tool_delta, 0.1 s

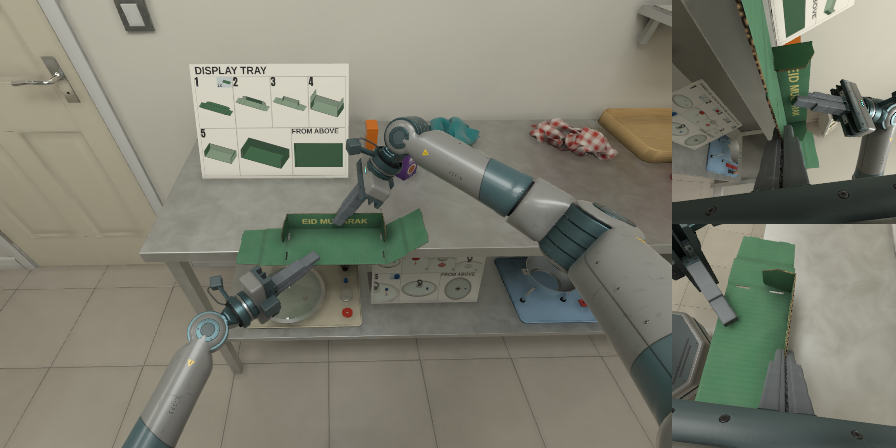R 7 558 555, -50 87 -1, -1 0 100, 1. L -52 591 459, 73 0 68, 0 -100 0, 1. Base. Head 0 46. Camera 1452, 0 72 69, 100 0 0

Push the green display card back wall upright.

R500500500500500500499 L500500493500500500519 B500500500
